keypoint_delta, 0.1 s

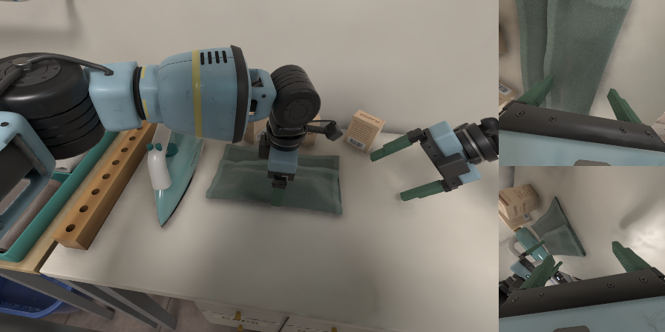R 294 385 312, -66 75 10, 67 64 -37, 108. L 63 410 323, 0 100 4, -15 4 -99, 102. Base. Head 9 49. Camera 1283, 0 75 66, 100 0 0

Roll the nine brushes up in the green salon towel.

R503507500495491494494498506 L500509500 B500500500 E501500
